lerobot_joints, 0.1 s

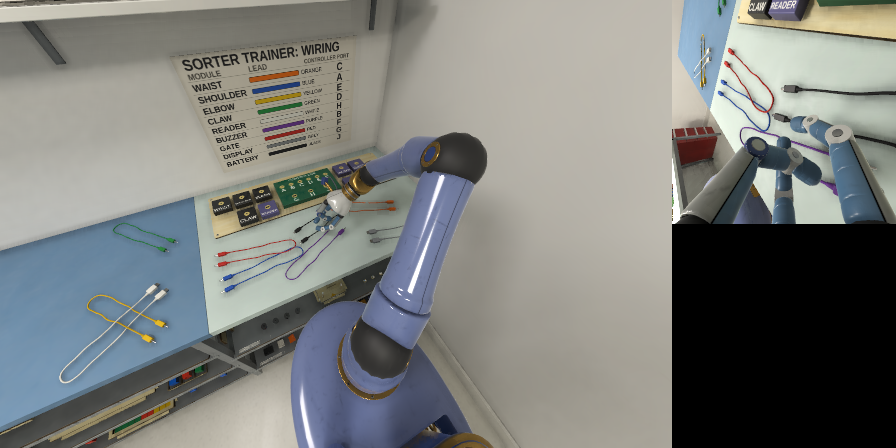R joints 58 40 38 106 26 58 57, 487 -40 60, 12 72 -68, -11 -67 -73, 26, tips 0 28 102, 15 8 147, -15 8 147. Torso joints 454. Base. Camera 9 117 653, 57 -28 -77, -44 -90 0
{"j1.pos": 58.0, "j2.pos": 39.7, "j3.pos": 37.8, "j4.pos": 105.8, "j5.pos": 26.3, "j6.pos": 57.8, "j7.pos": 57.3, "grip.pos": 18, "thumb_x.pos": 0.0, "thumb_y.pos": 28.0, "thumb_z.pos": 101.9, "index_x.pos": 15.1, "index_y.pos": 8.4, "index_z.pos": 146.8, "middle_x.pos": -15.0, "middle_y.pos": 8.5, "middle_z.pos": 146.8, "t1.pos": 453.7, "forward.pos": 0.0, "left.pos": 0.0, "turn_left.pos": 0.0}

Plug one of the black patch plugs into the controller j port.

{"j1.pos": 56.4, "j2.pos": 40.9, "j3.pos": 37.5, "j4.pos": 103.1, "j5.pos": 25.0, "j6.pos": 59.7, "j7.pos": 58.0, "grip.pos": 18, "thumb_x.pos": 0.0, "thumb_y.pos": 27.8, "thumb_z.pos": 101.4, "index_x.pos": 15.0, "index_y.pos": 8.3, "index_z.pos": 146.9, "middle_x.pos": -15.0, "middle_y.pos": 8.4, "middle_z.pos": 146.8, "t1.pos": 453.7, "forward.pos": 0.0, "left.pos": -0.1, "turn_left.pos": 0.0}
